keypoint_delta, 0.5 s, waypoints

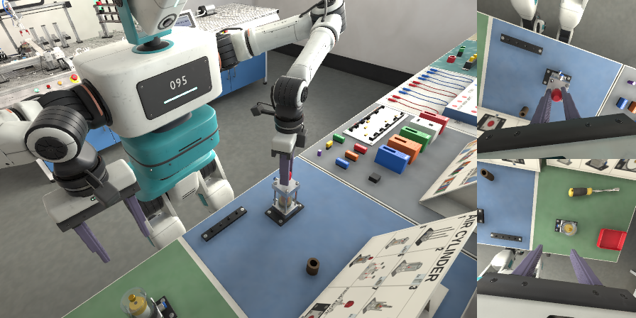R -257 451 299, 0 100 0, -76 0 -65, 71. L 97 535 543, 1 100 -1, 39 0 92, 25. Base. Camera 684, -4 65 76, 100 7 0

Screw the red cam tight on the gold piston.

R501500499499500501499500501 L501509502501500462496501535
